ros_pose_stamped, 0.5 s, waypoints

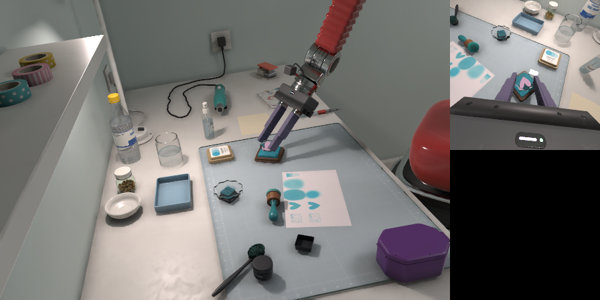R 510 295 49, 32 62 -72, 89 -46 0, 46. Camera -9 1098 598, 56 -66 -50, -80 -59 -12
pose: {position: {x: 0.5099, y: 0.2949, z: 0.0492}, orientation: {x: -0.792, y: -0.483, z: -0.319, w: 0.195}}
gripper: {position: 0.0461}

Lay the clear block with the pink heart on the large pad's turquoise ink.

pose: {position: {x: 0.5090, y: 0.2950, z: 0.0395}, orientation: {x: -0.792, y: -0.483, z: -0.319, w: 0.195}}
gripper: {position: 0.0363}
